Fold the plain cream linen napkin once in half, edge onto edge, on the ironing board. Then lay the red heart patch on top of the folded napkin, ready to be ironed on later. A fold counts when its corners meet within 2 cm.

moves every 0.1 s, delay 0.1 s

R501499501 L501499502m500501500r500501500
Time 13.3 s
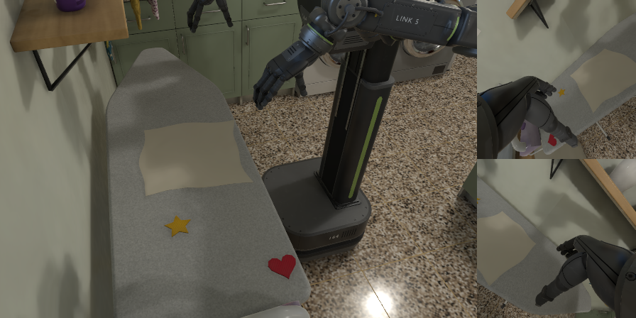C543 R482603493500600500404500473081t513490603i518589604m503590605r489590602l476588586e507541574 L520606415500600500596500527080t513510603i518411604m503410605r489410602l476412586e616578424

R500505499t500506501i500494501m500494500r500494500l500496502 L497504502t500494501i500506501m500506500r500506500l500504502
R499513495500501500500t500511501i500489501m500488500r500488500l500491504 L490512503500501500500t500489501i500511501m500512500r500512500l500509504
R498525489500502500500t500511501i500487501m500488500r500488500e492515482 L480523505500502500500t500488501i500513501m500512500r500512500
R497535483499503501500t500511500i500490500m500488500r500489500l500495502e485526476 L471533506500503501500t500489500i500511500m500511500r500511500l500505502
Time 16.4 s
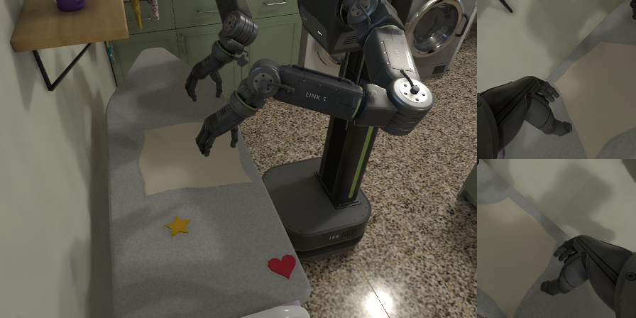C543 R476644473498600500402498481052t513507605i518572606m503571605r490572602l477574592e492584552 L487644421499600500598501519052t513493605i518428605m503428605r490428602l477426592e583614416

R469534495499501500500e500543495 L469533495e479519507
R472534495e503538494 L472533496e474521510
R478531497e505531493 L478531497
R484529498e506529494 L483529498
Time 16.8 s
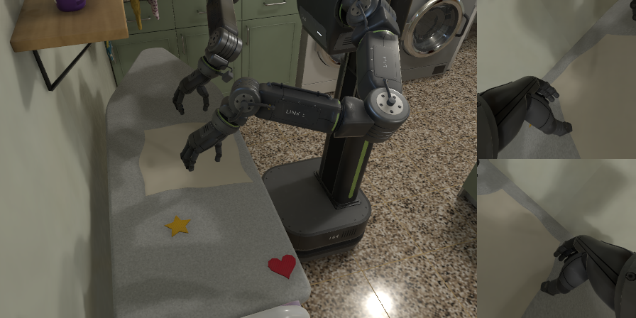C543 R466655471499600500402499481052t513507605i518572606m503571605r490572602l477574592e491597551 L477655419499600500598501519052t513493605i518428605m503428605r490428602l477426592e575621419

R489525499e506527495 L488525499
R493522500e505524497 L492522500
R496516500 L496516500
R498512501 L499512500
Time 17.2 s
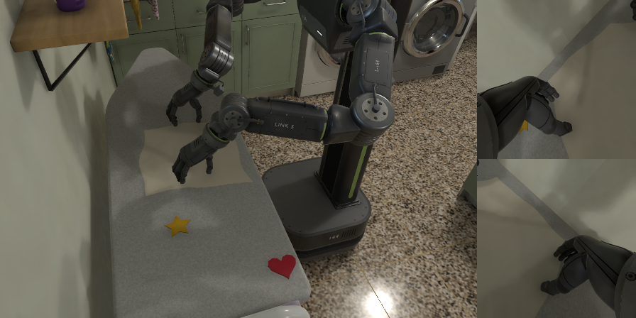C543 R461664470499600500402499482052t513507605i518572606m503571605r490572602l477574592e493606550 L472664418499600500598501519052t513493605i518428605m503428605r490428602l477426592e570626422

R500507501500500500500 L500506501
hold
hold
hold
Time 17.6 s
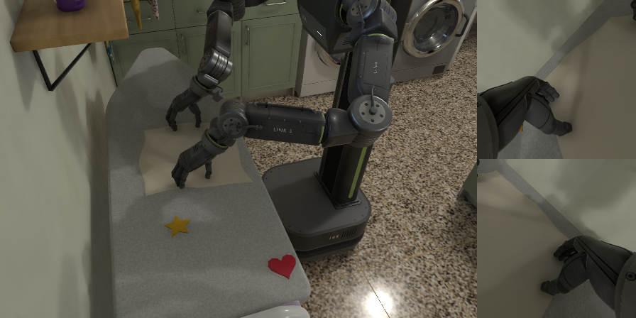C543 R461667470499600500402499481052t513507605i518572606m503571605r490572602l477574592e494608549 L471667418499600500598501519052t513493605i518428605m503428605r490428602l477426592e569627422

hold
Rm500501500 L501500501500501500500
R500501502 L501502501
Rt499500500 L501503501
R501502501 L501503501
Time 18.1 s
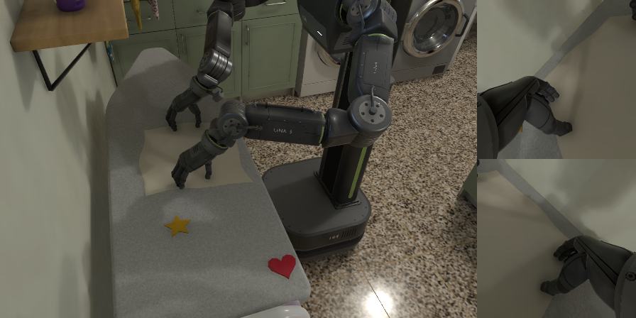C543 R461667470499600500402499482052t513507605i518572606m503571605r490572602l477574592e494608549 L471667418499600500598501518052t513493605i518428605m503428605r490428602l477426592e569628422

Rt499501500
hold
R500502501 Lt499501500
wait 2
Rt499505500i500496500m500495500r500495500l500495500 L501503501t500496500i500505500m500505500r500505500l500505500
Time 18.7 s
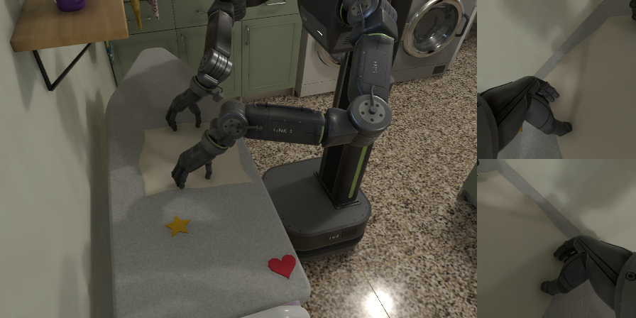C543 R461667470499600500402499482052t513507605i518572606m503571605r490572602l477574592e494609549 L471667418499600500598501518052t513493605i518428605m503428605r490428602l477426592e569628422

R502502502
Ri500495500r500495500l500496500 L502503502t500495500i500505500m500505500r500505500l499504500
R503502502t500505500i500495500m500495500r500495500l500496500 L503502502i500505500m500505500r500505500l499504500
R503502502i500495500m500495500r500495500l500496500 L504502502t500495500i500505500m500505500r500505500l500505500
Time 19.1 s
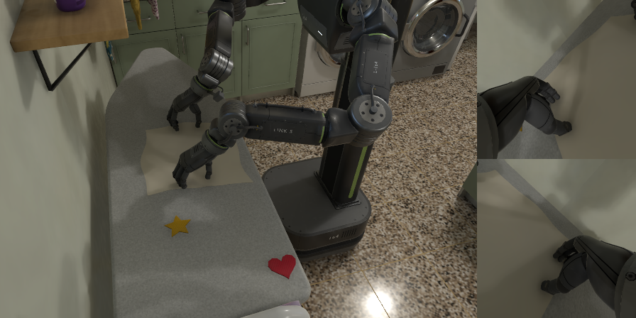C543 R461667470499600500402499482046t513509605i518567606m503568605r490567602l477569592e494609549 L471667418499600500598501518046t513491605i518434605m503432605r490434602l477431592e569628422

R504502502t499505500i500495500m500495500r500495500l500496500 L504503502t500495500i500505500m500505500r500505500l500505500
R504503502i500494500m500495500r500495500l500496500 L504503501t500495500i500505500m500505500r500505500l500505500
R504502502t499505500i500494500m500495500r500495500l500496500 L504502501t500495500i500505500m500505500r500505500l500505500
R504502502t499505500i500493500m500495500r500495500l500496500 L504502501t500495500i500506500m500505500r500505500l500505500
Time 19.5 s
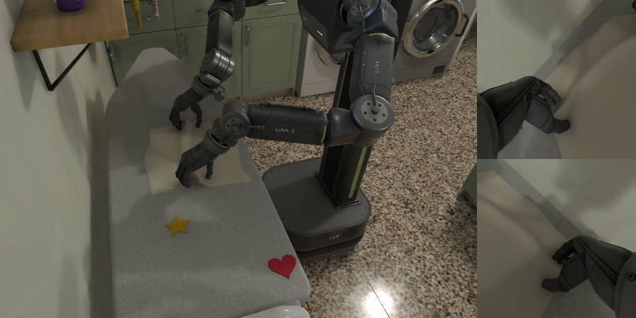C543 R462667470499600500402499482038t513512605i518563606m504562605r490560602l477563592e493609549 L473667418499600500598501518036t512487604i518440605m503437605r490440602l477438592e570627422

R504503502t499505500i500493499m500495500r500495500l500496500 L504503501t500495500i500506500m500505500r500505500l500505500
R504503502t499505500i500492499m500495500r500495500l500495500 L505503502t500495500i500506500m500505500r500505500l500505500
R504503502t499506500i500493500m500495500r500494500l500495500 L505502502t500495500i500507500m500505500r500505500l500505500
R504502502t499506500i500495500m500495500r500495500l500495500 L505503502t500494500i500508499m500505500r500505500l500505500
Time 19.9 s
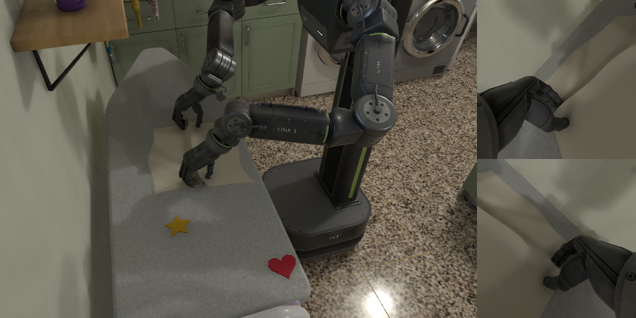C543 R463667470499600500402499482027t513516605i518556605m504556605r490554602l477557592e493608550 L474667418498600500598502518027t513483605i518443606m503444605r490446602l477444592e572627422

R504502502t499506500i500494500m500495500r500495500l500495500 L505503502t500494500i500503499m500505500r500505500l500505500
R505503502t499507500i500497499m500495500r500494500l500495500 L505503502t500494500m500506500r500505500l500506500
Rt499508499m500495500r500494500l500495500 L505503501t500494500m500506500r500505500l500506500
R504503502t499508499m500495500r500494500l500495500 L504503501t500495500m500506500r500506500l500506500
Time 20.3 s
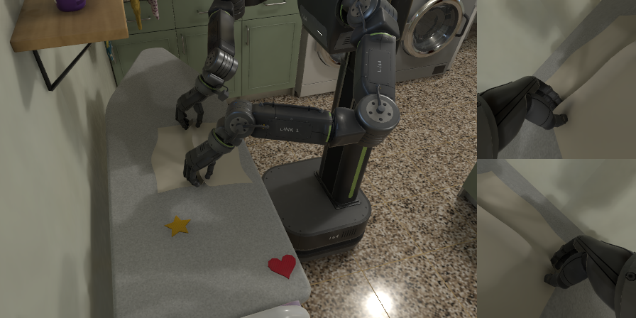C543 R464667470499600499402499482017t513521605i518553606m504550605r490547603l477551592e493608550 L475667419499600500598501518016t512477605i518447606m503450606r490453602l476451592e573627421

R503502502t499507500m500495500r500494500l500495500 L504503501t500495500m500506500r500506500l501506500
R503502502m500495500r500494500l500494500 L504503501t500494500m500506500r500506500l501506500
R503503502t499507499m500494499l500494500 L504503501t500494500m500506500
R504503502t499509499m500494499l500494500 L504503501t500493500m500506500
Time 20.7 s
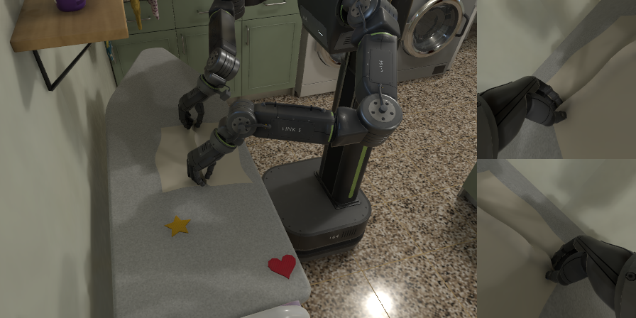C543 R465667471499600500402499482010t513526605i518552605m504544606r489539603l476544592e493608550 L476667419499600500598501518008t513472605i518447605m503456606r489460603l477459592e574626421

Rt499507499m500494499 L504503502t500493499m500505499
R504503502t501519493i499492498m500494497r500503500l501502500 L504503502t500492499m500501499
R504503502t504533482i499483493m501489494r500502500l501502500 L505503501t500492499r500501500
R505502502t507540472i499478489m501487492 Lt501488496i500505499m501505498r500498500l500498500
